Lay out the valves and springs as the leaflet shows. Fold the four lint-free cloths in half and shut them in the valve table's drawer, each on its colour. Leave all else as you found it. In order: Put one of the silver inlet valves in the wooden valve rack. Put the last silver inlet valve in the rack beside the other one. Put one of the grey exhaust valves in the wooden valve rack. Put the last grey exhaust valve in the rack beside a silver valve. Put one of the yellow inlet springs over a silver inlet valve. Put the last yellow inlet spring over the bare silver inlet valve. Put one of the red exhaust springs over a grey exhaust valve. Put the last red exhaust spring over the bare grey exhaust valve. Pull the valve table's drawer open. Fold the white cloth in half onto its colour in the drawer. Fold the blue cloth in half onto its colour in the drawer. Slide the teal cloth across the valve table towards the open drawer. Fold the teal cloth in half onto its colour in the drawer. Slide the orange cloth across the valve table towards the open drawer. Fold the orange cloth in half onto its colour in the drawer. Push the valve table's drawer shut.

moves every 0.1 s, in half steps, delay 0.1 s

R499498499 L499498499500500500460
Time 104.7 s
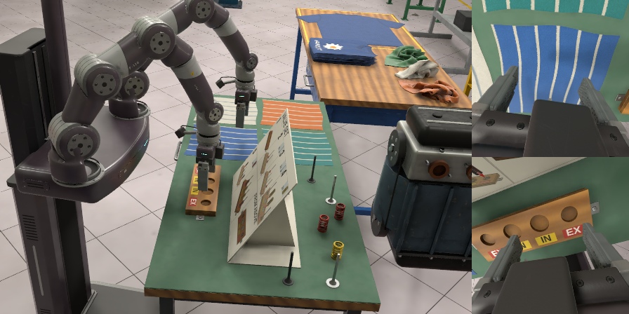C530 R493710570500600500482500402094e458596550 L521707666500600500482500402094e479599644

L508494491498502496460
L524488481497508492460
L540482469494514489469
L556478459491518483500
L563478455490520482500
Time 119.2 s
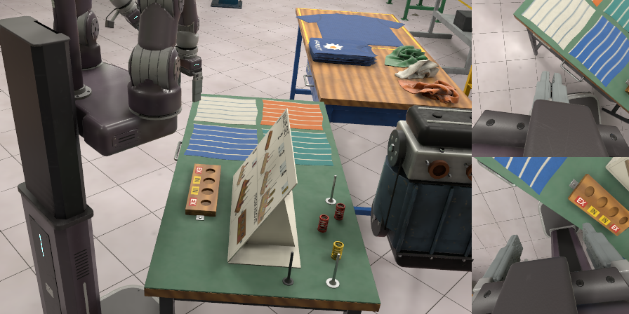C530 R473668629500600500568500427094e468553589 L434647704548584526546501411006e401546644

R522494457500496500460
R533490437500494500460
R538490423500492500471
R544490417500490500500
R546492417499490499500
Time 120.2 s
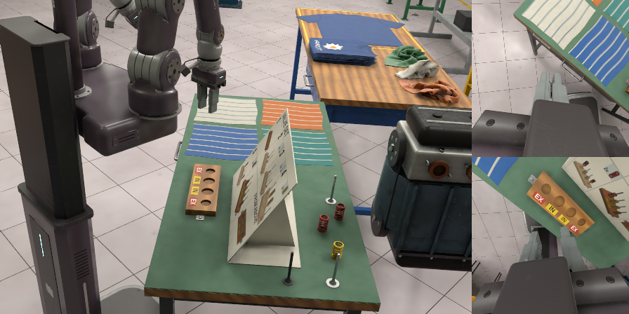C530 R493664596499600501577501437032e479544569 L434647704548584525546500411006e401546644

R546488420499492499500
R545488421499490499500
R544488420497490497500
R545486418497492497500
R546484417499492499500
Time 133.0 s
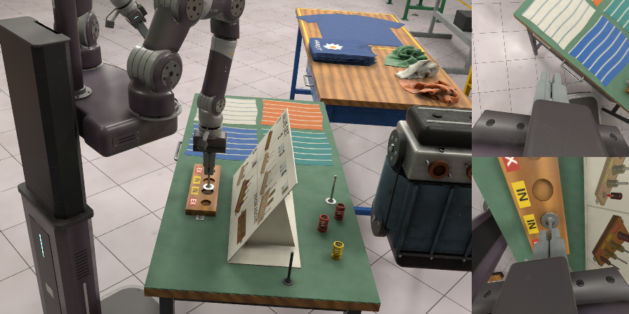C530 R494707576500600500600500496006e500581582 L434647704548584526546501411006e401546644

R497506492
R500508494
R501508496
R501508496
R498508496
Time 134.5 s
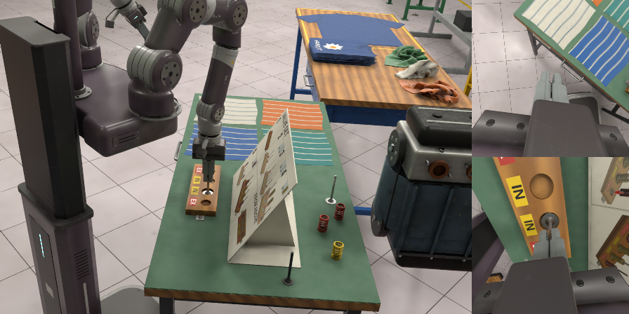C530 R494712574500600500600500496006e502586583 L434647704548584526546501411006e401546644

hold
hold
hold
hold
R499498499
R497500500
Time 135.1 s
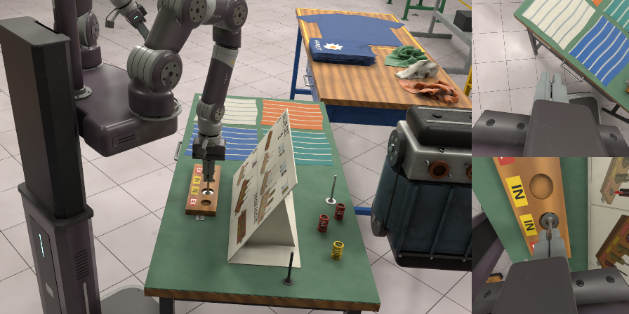C530 R494712574500600500600500496006e502586583 L434647704548584526546501411006e401546644

R497500500
R500498497
R500498497
hold
hold
hold
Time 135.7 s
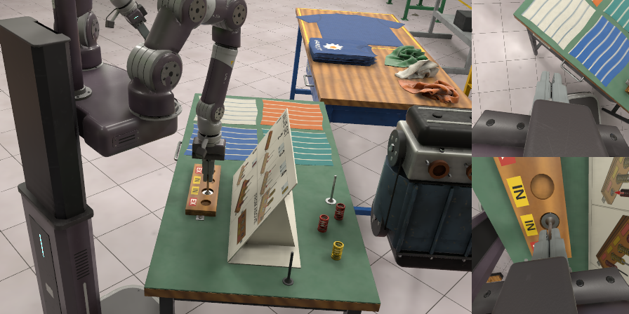C530 R494712574500600500600500496006e501586583 L434647704548584526546501411006e401546644

hold
R500500497500500500526
hold
R499498499
hold
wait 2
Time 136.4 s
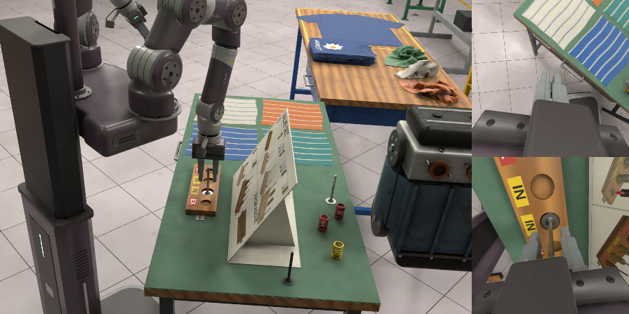C530 R494712574500600500600500496032e501586583 L434647704548584526546501411006e401546644

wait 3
R500484497
R500462497
R498436496
R496418496
R501408496
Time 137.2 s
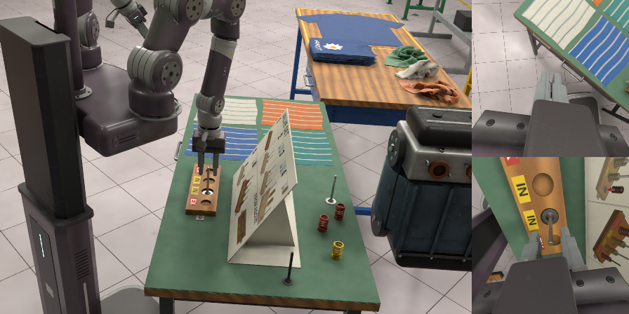C530 R494704574500600500600500496032e499578581 L434647704548584526546501411006e401546644

R513406498500498503500
R528420499
R540440499e505442469 Le500502500
R544452500
R541460503
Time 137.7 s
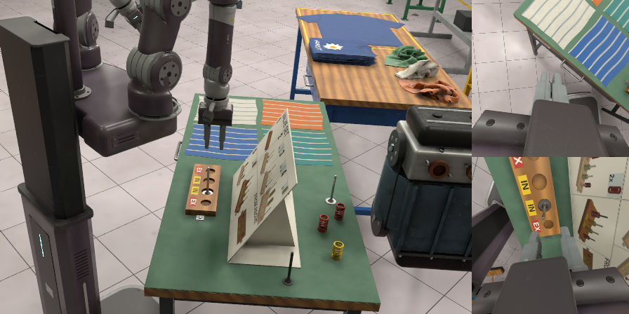C530 R499682574500600500600500497032e495555569 L434647704548584526546500411006e401546644

R537464502
R531466499500502500500
R528468499
R538462501
R555450500
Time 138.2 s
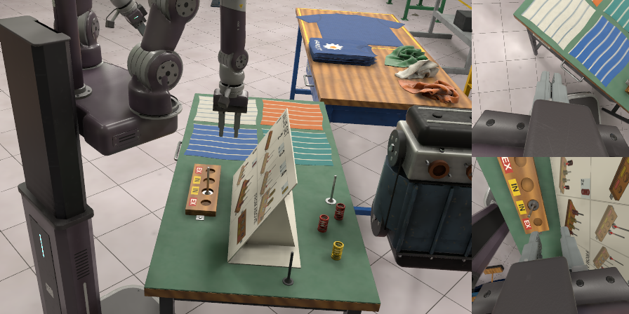C530 R509672575500600500600500496032e496547565 L434647704548584526546501411006e401546644

R568442501
R575440503
R579444504
R584454502
R589470502
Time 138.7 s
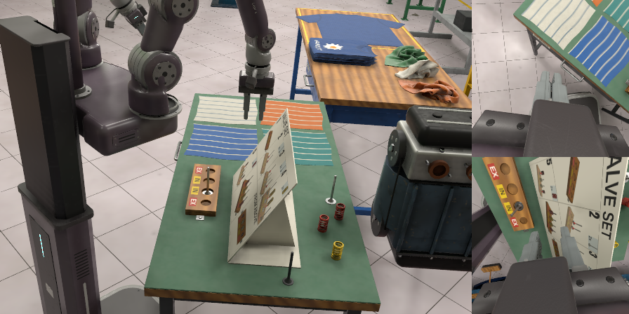C530 R527658576499600500600501496032e495541557 L434647704548584526546501411006e401546644

R595486502
R595496502
R595502499
R593506498
R593506498
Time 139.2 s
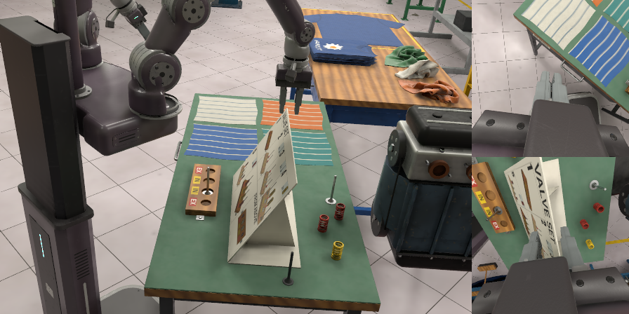C530 R555654577499600500600501496032e510550557 L434647704548584526546501411006e401546644

R592514499
R586526500
R578542500
R569558500
R561572500
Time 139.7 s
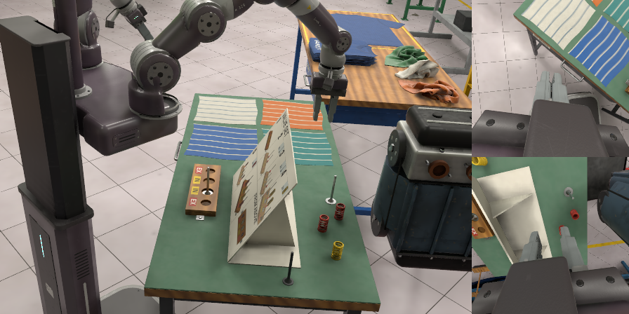C530 R576659577499600500600501496032e523563558 L434647704548584526546501411006e401546644

R551582499
R542586499
R535590501
R524588501
R511582500
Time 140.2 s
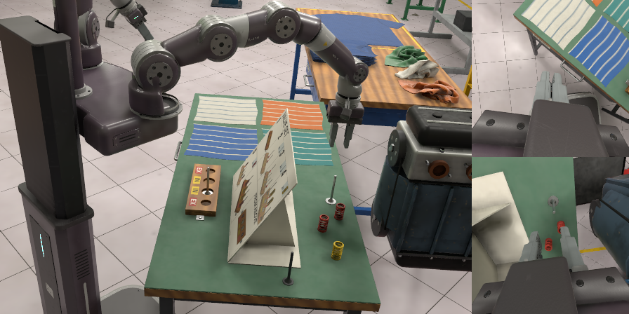C530 R590681577499600499600501496032e534587559 L434647704548584526546501411006e401546644

R501570499
R496554499
R494534500
R496514502
hold
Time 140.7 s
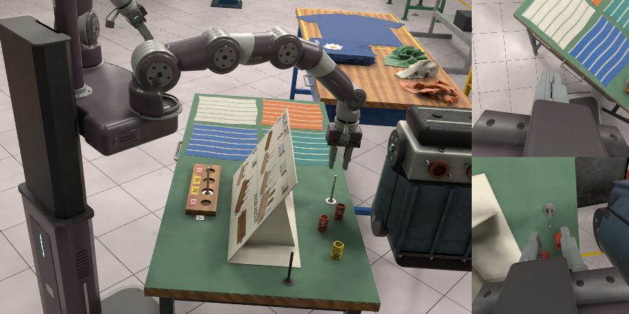C530 R592698577499600500600501496032e537601560 L434647704548584526546501411006e401546644

hold
hold
R499498499
hold
hold
R497496500
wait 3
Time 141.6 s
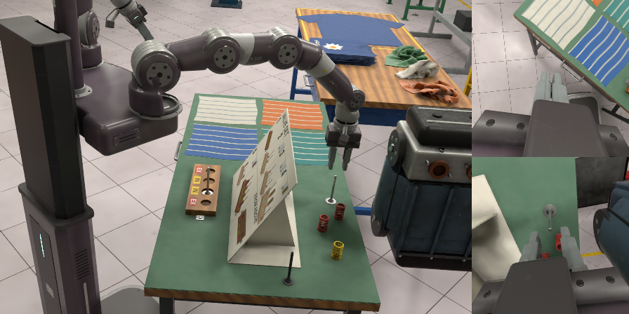C530 R591698577500600500600500496032e537601560 L434647704548584526546501411006e401546644

R497520494
R497542492
R498550493
R500548497
R499550499
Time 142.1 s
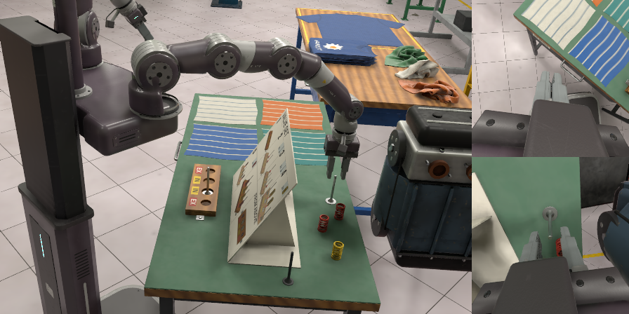C530 R591707576499600500600501496032e537608559 L434647704548584526546501411006e401546644

R499546499
R499528499501498499500
hold
hold
hold
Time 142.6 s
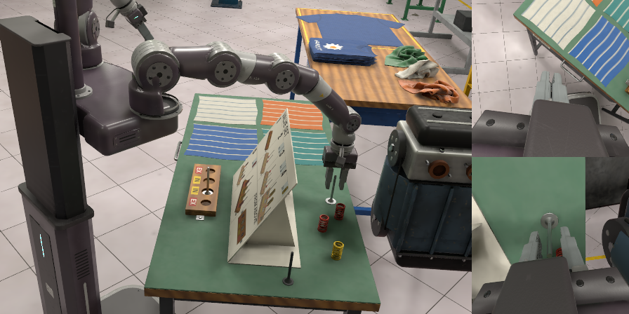C530 R592715576500600500600500497032e537618559 L434647704548584526546501411006e401546644

R496498499500500500492
hold
R497496497500500500492
R499496499
R499498499500500500493
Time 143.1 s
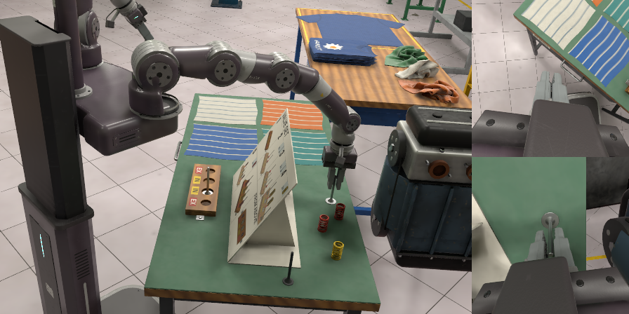C530 R591715576500600500600500497016e537617559 L434647704548584526546501411006e401546644

hold
R499498499500500500497
hold
hold
R497476500
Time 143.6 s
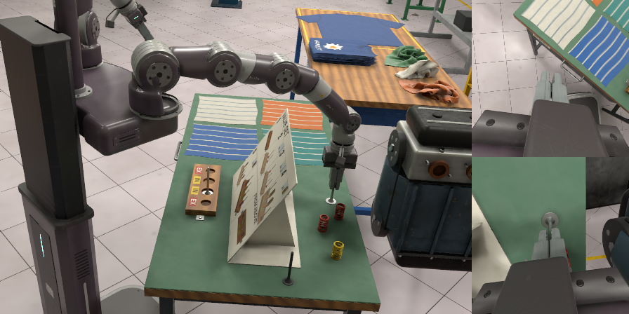C530 R591715576499600500600501497006e537618559 L434647704548584526546501411006e401546644

R497452500500502500500
R497426497
R493408493
R489402497
R483406503
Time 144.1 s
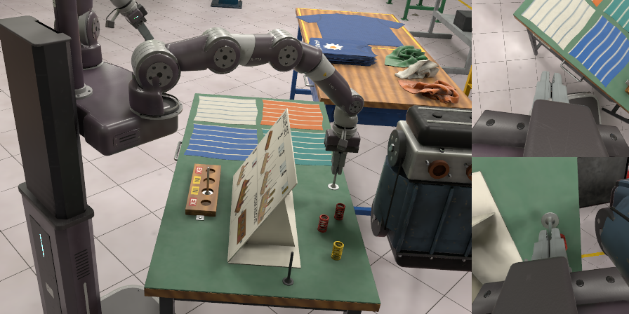C530 R590696575500600500600500496006e536597559 L434647704548584526546501411006e401546644

R479410502
R476410499
R472410498
R466410501
R459412502
